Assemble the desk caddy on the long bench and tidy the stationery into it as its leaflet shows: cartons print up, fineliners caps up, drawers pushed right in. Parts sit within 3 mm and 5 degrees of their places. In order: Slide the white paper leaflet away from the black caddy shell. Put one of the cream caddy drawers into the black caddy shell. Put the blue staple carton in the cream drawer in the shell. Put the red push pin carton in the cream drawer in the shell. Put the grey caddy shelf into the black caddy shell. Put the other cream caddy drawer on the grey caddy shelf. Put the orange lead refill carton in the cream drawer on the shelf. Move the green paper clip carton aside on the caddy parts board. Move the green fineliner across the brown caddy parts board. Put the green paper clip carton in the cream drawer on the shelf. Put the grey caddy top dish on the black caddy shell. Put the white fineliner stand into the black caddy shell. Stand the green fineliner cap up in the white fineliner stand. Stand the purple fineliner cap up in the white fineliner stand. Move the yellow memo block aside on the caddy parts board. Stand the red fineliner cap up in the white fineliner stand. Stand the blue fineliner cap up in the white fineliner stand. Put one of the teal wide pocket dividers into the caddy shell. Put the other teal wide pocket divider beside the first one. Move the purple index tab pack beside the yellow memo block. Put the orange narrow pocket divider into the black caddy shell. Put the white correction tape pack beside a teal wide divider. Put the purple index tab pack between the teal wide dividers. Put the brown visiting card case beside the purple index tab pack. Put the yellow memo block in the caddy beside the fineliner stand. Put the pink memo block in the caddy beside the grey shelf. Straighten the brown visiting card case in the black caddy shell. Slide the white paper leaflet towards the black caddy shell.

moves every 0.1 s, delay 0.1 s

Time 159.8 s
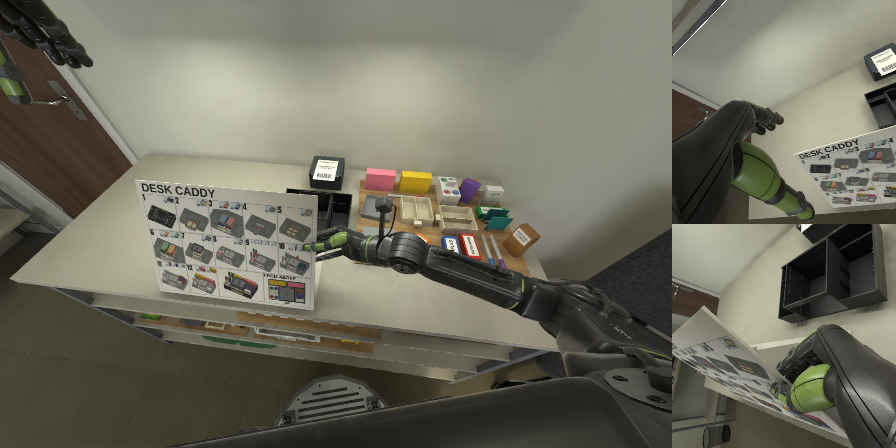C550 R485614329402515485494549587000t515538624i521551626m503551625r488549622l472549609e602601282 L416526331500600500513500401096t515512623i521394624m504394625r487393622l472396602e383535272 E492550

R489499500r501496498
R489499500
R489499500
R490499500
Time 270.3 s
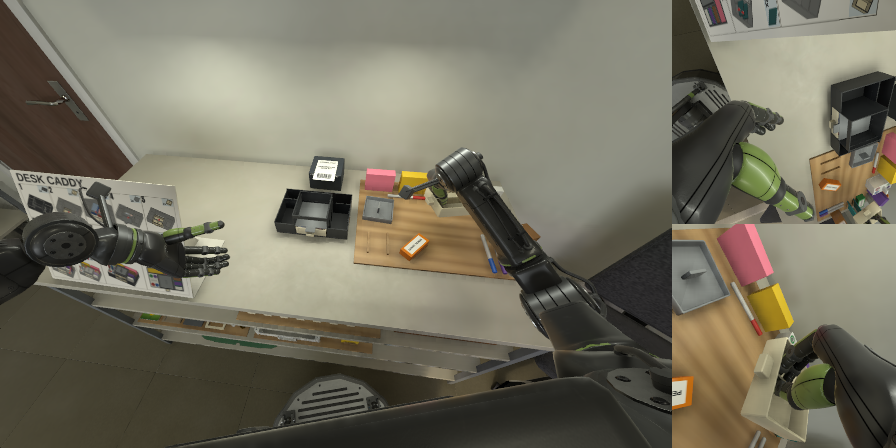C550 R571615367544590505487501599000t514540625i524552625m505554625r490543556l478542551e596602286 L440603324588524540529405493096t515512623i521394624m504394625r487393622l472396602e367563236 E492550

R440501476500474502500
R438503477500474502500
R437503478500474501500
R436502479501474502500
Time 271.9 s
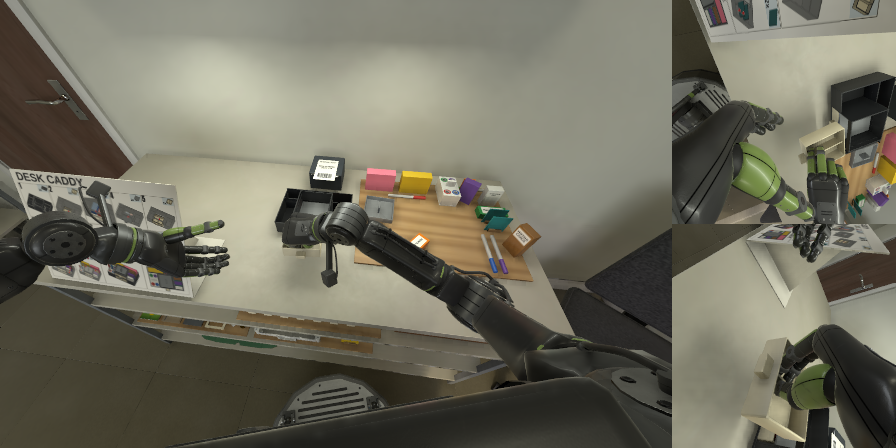C550 R480631341499591541401493512000t514540625i524552625m505554625r490543556l478542551e569612292 L440602324588524540529405493096t515512623i521394624m504394625r487393622l472396602e368563236 E492550

R501500500500500500500
R501499499
R501499500
R503504505
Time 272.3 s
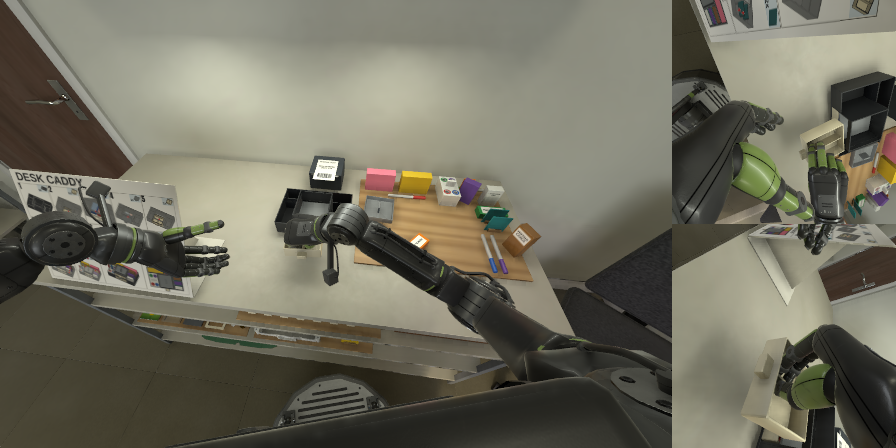C550 R480631342498591541401493512000t514540625i524552625m505554625r490543556l478542551e569612292 L440602324588524540529405493096t515512623i521394624m504394625r487393622l472396602e368563236 E492550

R505508509
R504506506
R502501501
R501499499501499500500
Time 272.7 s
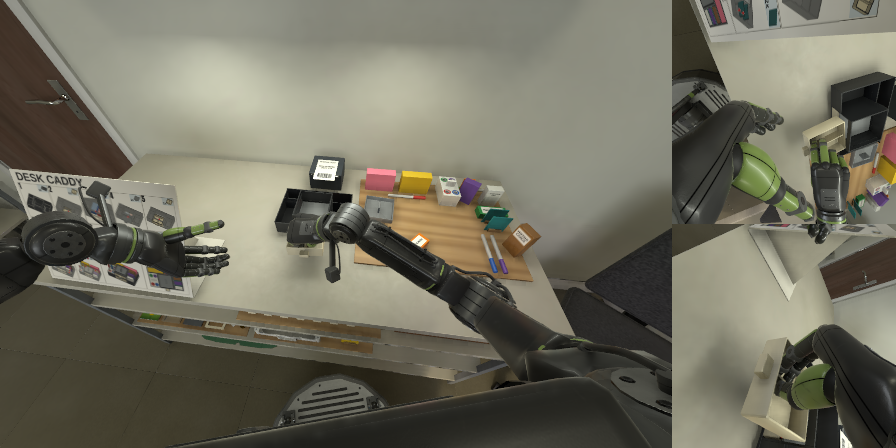C550 R481634344498591541401493512000t514540625i524552625m505554625r490543556l478542551e570612292 L440602324588524540529405493096t515512623i521394624m504394625r487393622l472396602e368563236 E492550

hold
R501498499500500500500
hold
hold
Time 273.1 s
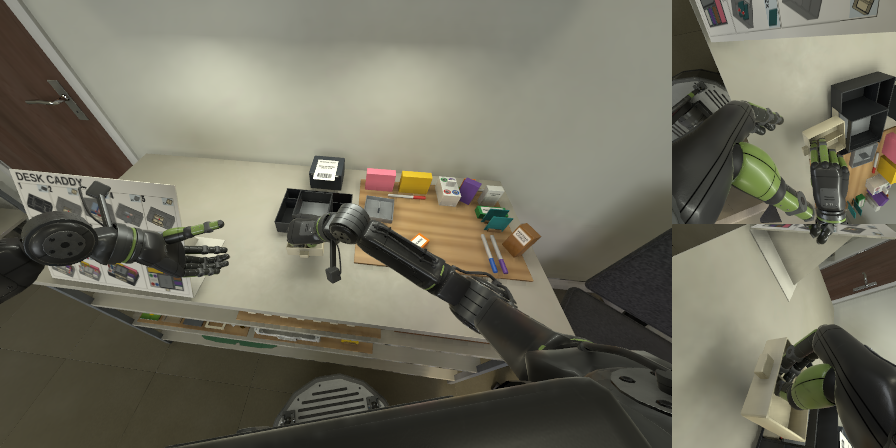C550 R481634344498591542401493511000t514540625i524552625m505554625r490543556l478542551e570611292 L440602324588524540529405493096t515512623i521394624m504394625r487393622l472396602e368563236 E492550

R500500500
R500502500500501500500
R500501501
R501499502t504522491m500489494
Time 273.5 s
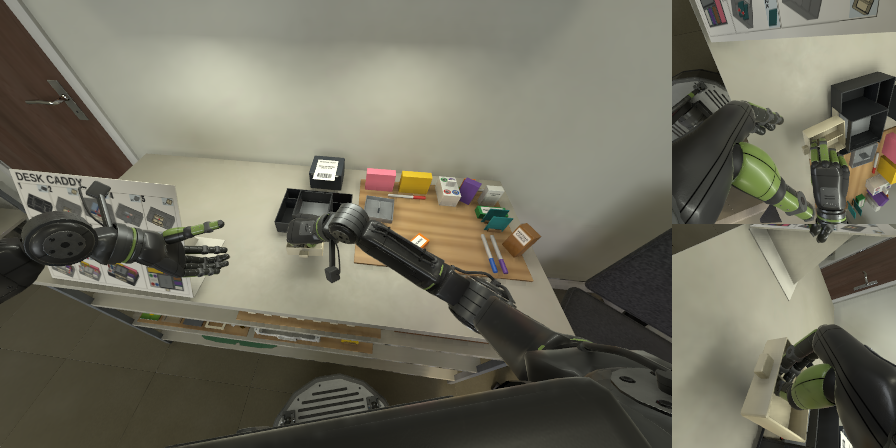C550 R480635345499591541401493512000t514540625i524552625m505554625r490543556l478542551e569612292 L440602324588524540529405493096t515512623i521394624m504394625r487393622l472396602e368563236 E492550

R502498503
R502499504
R504499503
R505499500
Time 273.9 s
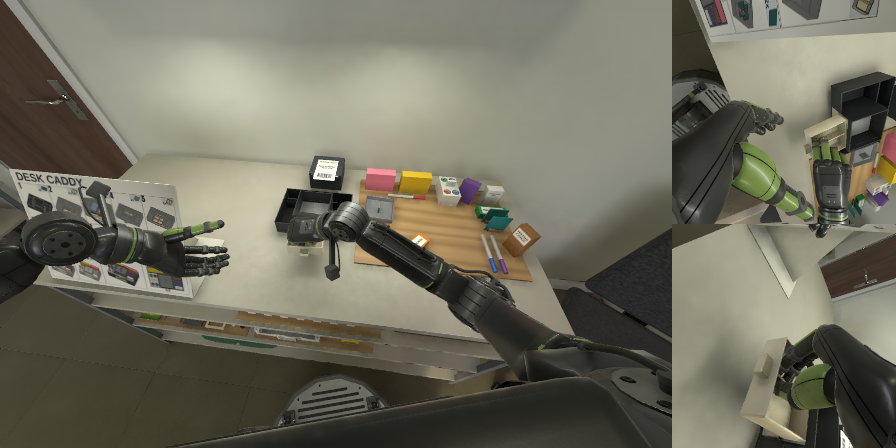C550 R481635346499591541401493512000t514540625i524552625m506554625r490543556l478542551e569611292 L440602324588524540529405493096t515512623i521394624m504394625r487393622l472396602e368563236 E492550

R504499500501500500500
R503500501
R502500502502500500500
R501501503503501500500
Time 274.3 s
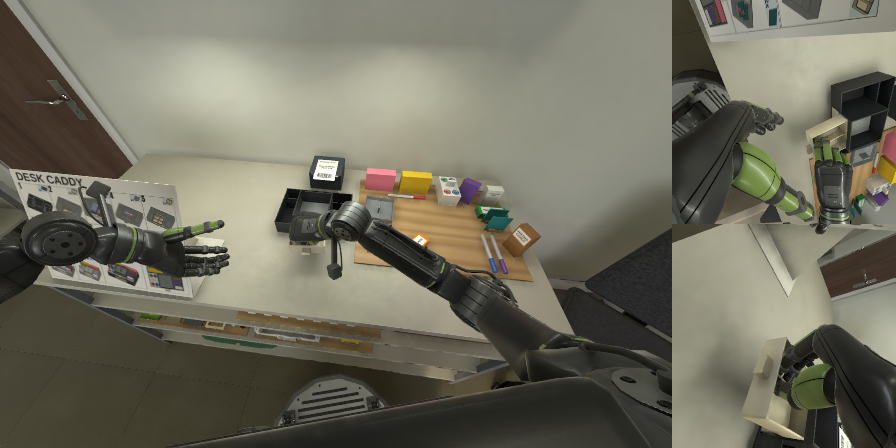C550 R482635347499591542401493512000t514540625i524552625m506554625r490543556l478542551e570611292 L440602324588524540529405493096t515512623i521394624m504394625r487393622l472396602e368563236 E492550

R499501504504503500500
R497501504504505500500
hold
hold
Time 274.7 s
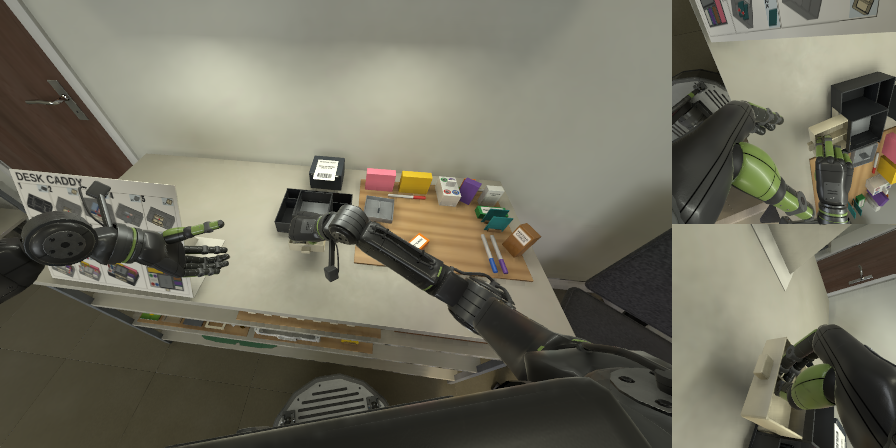C550 R481636349501588547402493516000t514540625i524552625m506554625r490543556l478542551e569612291 L440602324588524540529405493096t515512623i521394624m504394625r487393622l472396602e368563236 E492550

hold
hold
hold
hold
R502499499
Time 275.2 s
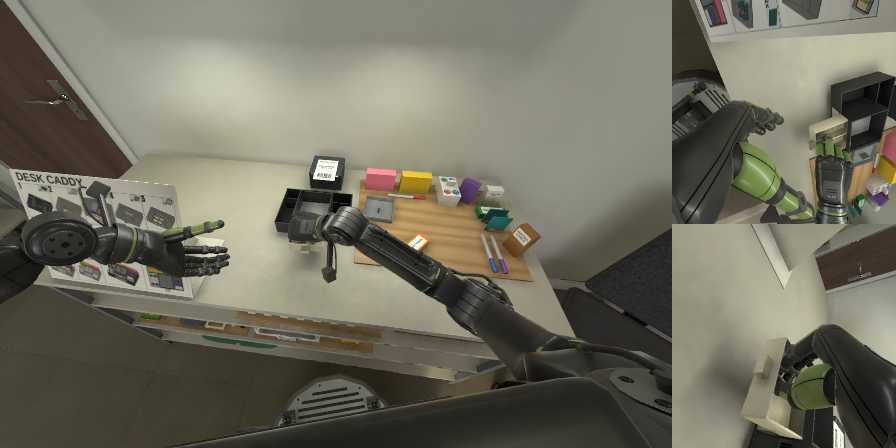C550 R481636349501588547402493517000t514540625i524552625m506554625r490543556l478542551e569612291 L440602324588524540529405493096t515512623i521394624m504394625r487393622l472396602e368563236 E492550

hold
hold
hold
R499499505501503499500
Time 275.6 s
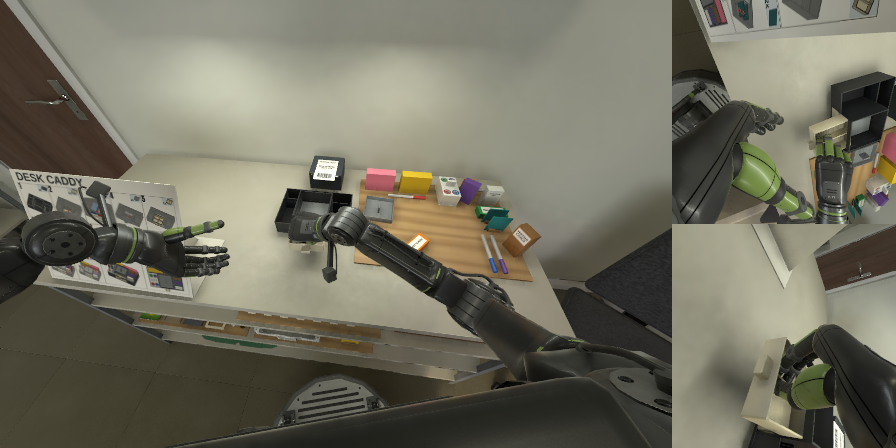C550 R481636349501588547402493516000t514540625i524552625m506554625r490543556l478542551e569613291 L440602324588524540529405493096t515512623i521394624m504394625r487393622l472396602e368563236 E492550

R498499511501506499500
R499498514501505500500
R501498514t504519493i497490496m500491495
R503499513t504516495i498492497m500492496
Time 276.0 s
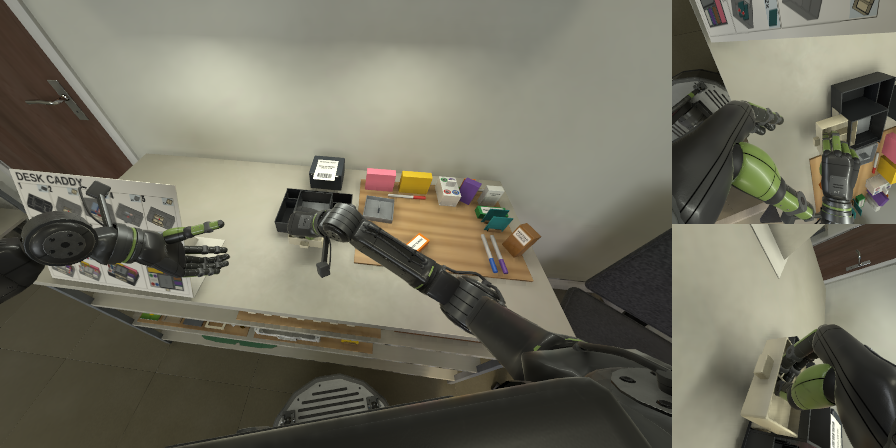C550 R481636354505588548403493522000t514540625i524552625m506554625r490543556l478542551e566612292 L440602324588524540529405493096t515512623i521394624m504394625r487393622l472396602e368563236 E492550

R503499512
R502499508t503516494
hold
hold
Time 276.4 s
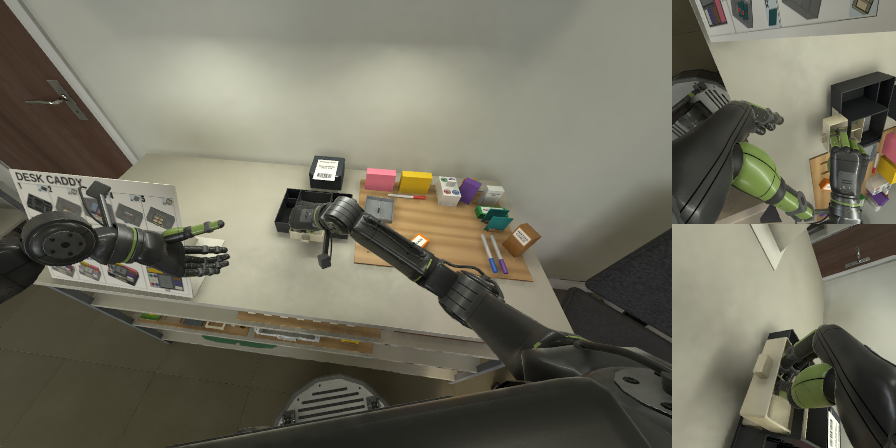C550 R481636359505588548403493522000t515540625i524552626m506554625r490543556l478542551e565611294 L440602324588524540529405493096t515512623i521394624m504394625r487393622l472396602e368563236 E492550

hold
Rt502508497i499496498m500496498
Rt500500501i500500501m500499500
Rt500498500i500502500m500502500
Rt500496500i500505500m500504500
Rt500492499i499505498m500509500r500499502l500499501
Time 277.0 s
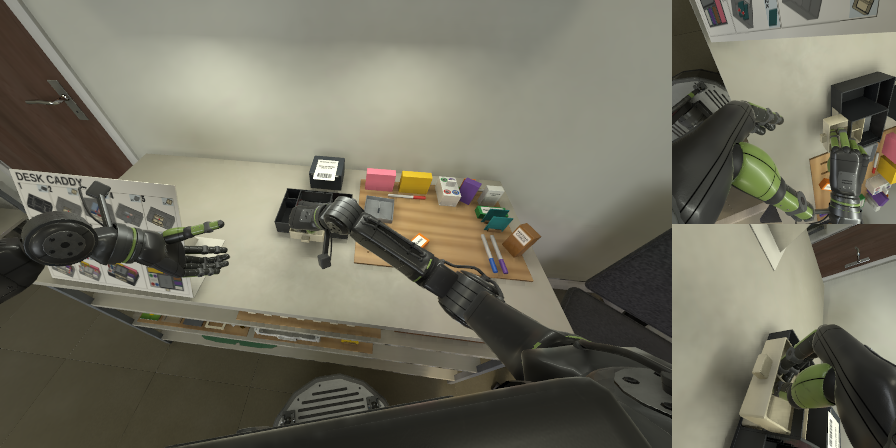C550 R481636359505588548403493522002t515538625i524553627m507555625r490543556l478542551e565611294 L440602324588524540529405493096t515512623i521394624m504394625r487393622l472396602e368563236 E492550

Ri500509498m500507500r500500504l501497503
Rt500496499m500503500r500499504l500499504
Ri500504500r500497504l500499503
R501495499t501501500i500500501r500497504l501499506
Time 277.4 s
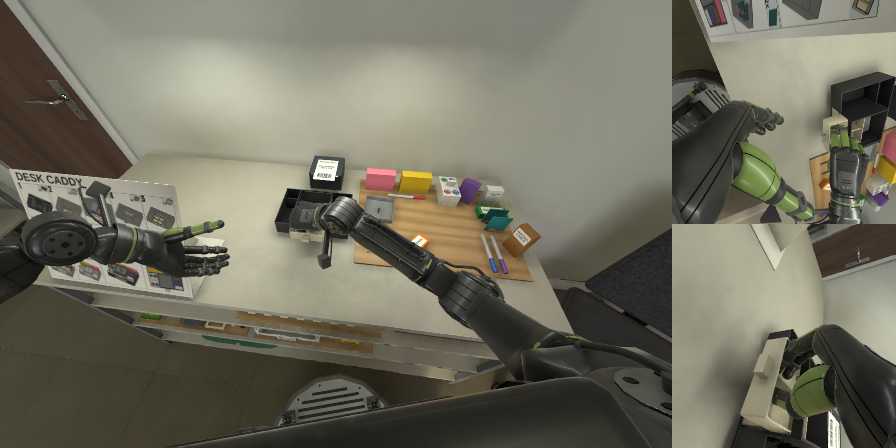C550 R481636359505588548403493522016t514531625i524561625m507562625r490543559l478540553e565611294 L440602324588524540529405493096t515512623i521394624m504394625r487393622l472396602e368563236 E492550

R501489499r500498504
R502482500t500501500r500500502
R502477500r500500502
R501479498
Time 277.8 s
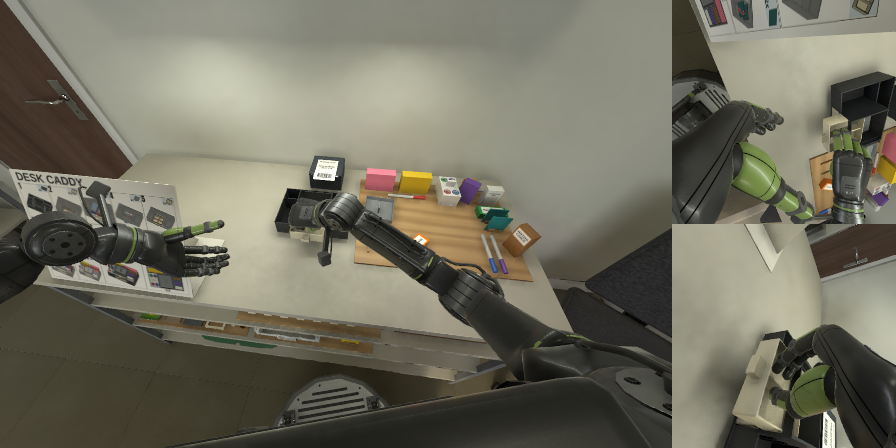C550 R481632359505588548403493522015t515532624i524561626m507562625r490540564l479539559e565609295 L440602324588524540529405493096t515512623i521394624m504394625r487393622l472396602e368563236 E492550

R500487496r500500502
R501494489499499499500
R503499478497497497500r500501501
R504503469496495496500
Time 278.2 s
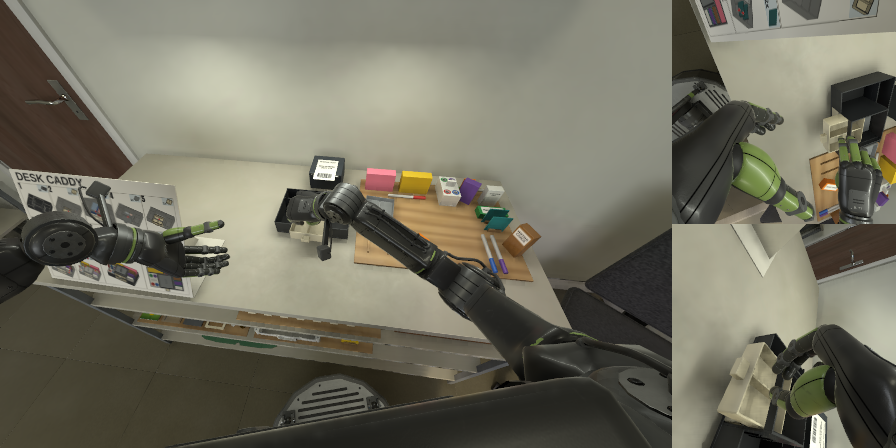C550 R481626357505588548403494522014t515532624i524561626m507562625r490540566l479539559e565608297 L440602324588524540529405493096t515512623i521394624m504394625r487393622l472396602e368563236 E492550

R503506466495494497500
R502509470496496498500
R501511477
R500509486
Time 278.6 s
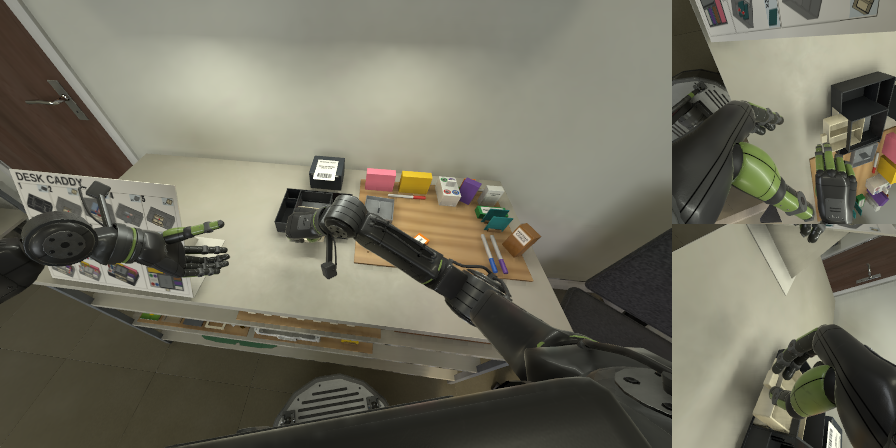C550 R482629343506590543401499515014t515532624i524561626m507562625r490540566l479539559e568610294 L440602324588524540529405493096t515512623i521394624m504394625r487393622l472396602e368563236 E492550

hold
R501500498
hold
hold
R501510502500499500500t500502500i500497500m500499500
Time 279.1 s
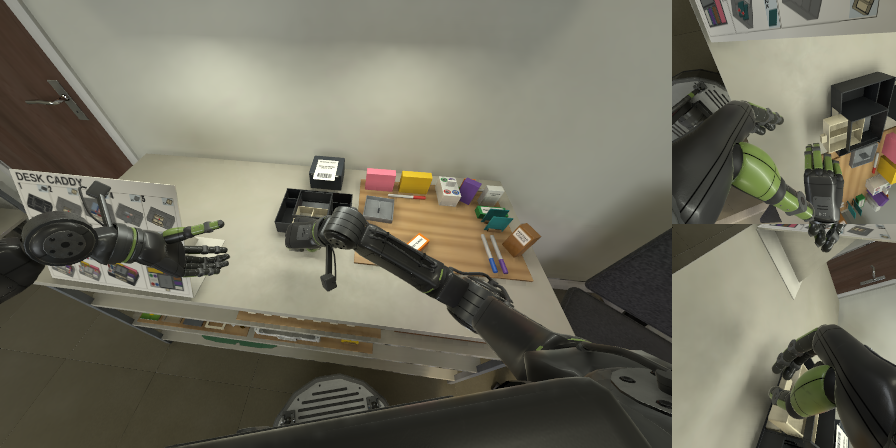C550 R482632340506590542401500515014t515532624i524561626m507562625r490540566l479539559e569612292 L440602324588524540529405493096t515512623i521394624m504394625r487393622l472396602e368563236 E492550

R501519505t501507498i499495499m499497499r500500498l500500499
R501514506t500502500i500498500m500499500r500500499l500501500
R502503507500500500500t500499501i500501500r500500501l500500501
R503498512r500500501l500500501
